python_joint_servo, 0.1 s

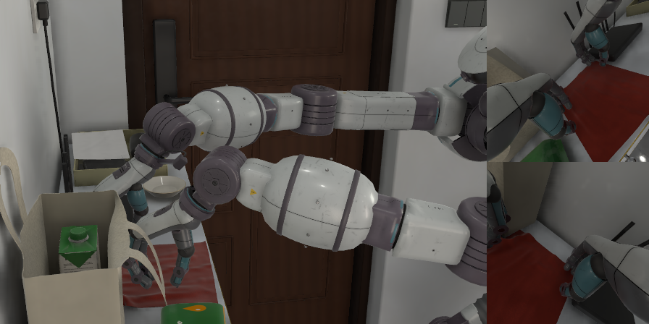R joints 130 -3 -86 34 -109 65 -147, 1050 117 997, 0 0 -100, 99 13 0, 31, tips 21 32 153, 30 85 155, 6 83 154. L joints 129 43 -82 67 85 -64 6, 978 305 1010, 0 0 -100, -94 33 0, 30, tips 21 -33 153, 30 -83 154, 6 -83 154. Torso joints 313. Camera 1044 1404 1679, -18 -91 -37, -98 19 1
right.servo_j([2.274, -0.044, -1.504, 0.596, -1.895, 1.131, -2.568])
right.gripper.move(0.031)
right.move_thumb(0.021, 0.032, 0.153)
right.move_index(0.030, 0.085, 0.155)
right.move_middle(0.006, 0.083, 0.154)
left.servo_j([2.245, 0.748, -1.433, 1.176, 1.486, -1.119, 0.100])
left.gripper.move(0.030)
left.move_thumb(0.021, -0.033, 0.153)
left.move_index(0.030, -0.083, 0.154)
left.move_middle(0.006, -0.083, 0.154)
torso.move(0.313)

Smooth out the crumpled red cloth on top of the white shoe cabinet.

right.servo_j([2.287, 0.054, -1.528, 0.823, -1.924, 1.182, -2.422])
right.move_index(0.030, 0.084, 0.155)
left.servo_j([2.248, 0.731, -1.448, 1.168, 1.442, -1.116, 0.166])
